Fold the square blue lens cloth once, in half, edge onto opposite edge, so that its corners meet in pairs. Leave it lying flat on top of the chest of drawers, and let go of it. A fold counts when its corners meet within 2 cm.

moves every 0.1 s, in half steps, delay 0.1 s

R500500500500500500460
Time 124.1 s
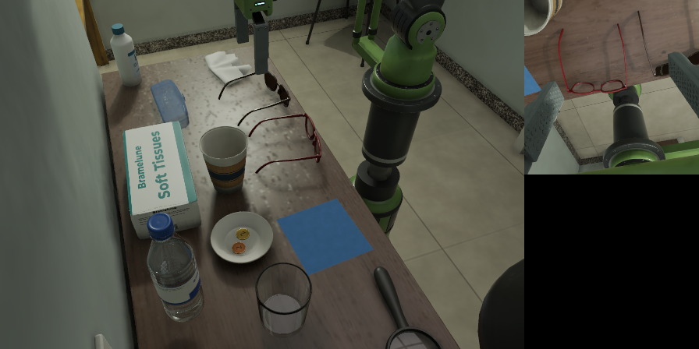C546 R495607428500600500468500595104

R508506484500500500460
R521514458500498500460
R533524433
R542530415500496500460
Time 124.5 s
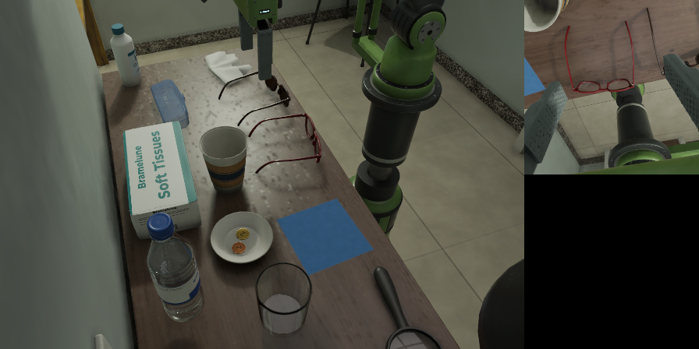C546 R498610420500600500467500594082

R545536405500496500460
R547540404498496499460
R547544404498496499466
R545546405
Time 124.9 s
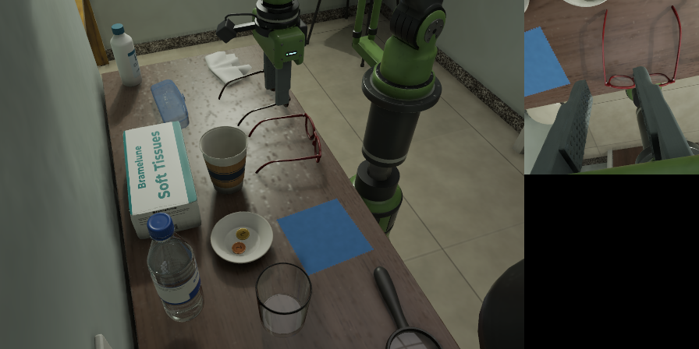C546 R508618401500600501464499593025

R544550407498498499500
R545556410498496499500
R542562413498496499500
R539570416498496499500
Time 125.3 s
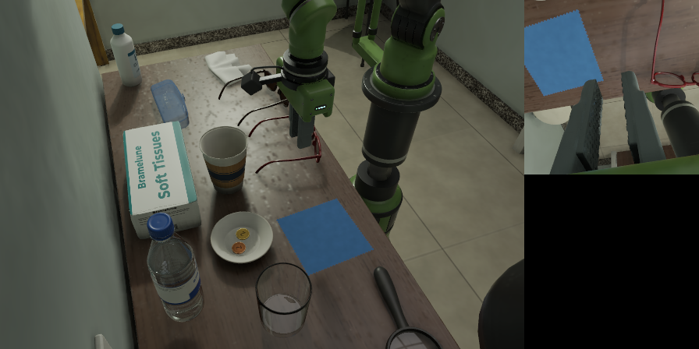C546 R518629382500600501462499593020

R532570431
R524566447498498499500
R515546469
R506520487
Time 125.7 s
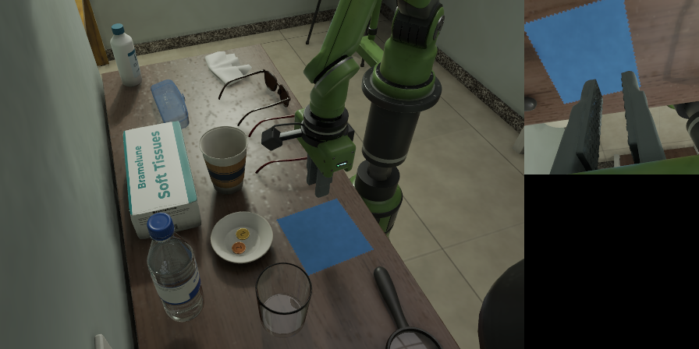C546 R523642371500600501460499592020

R501504496
hold
hold
R496520511
R490548528
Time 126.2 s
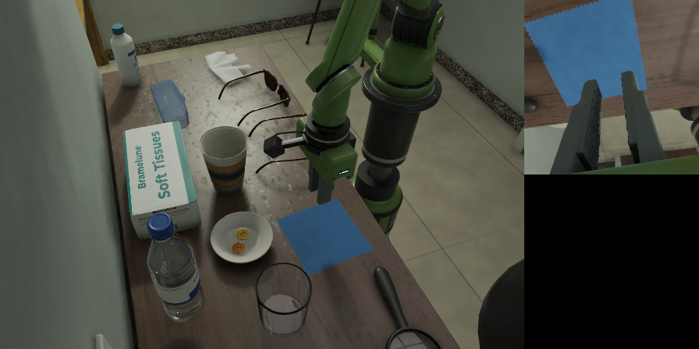C546 R523643371500600500461500592020

R488568536
R487574532
R492564523
R495548513
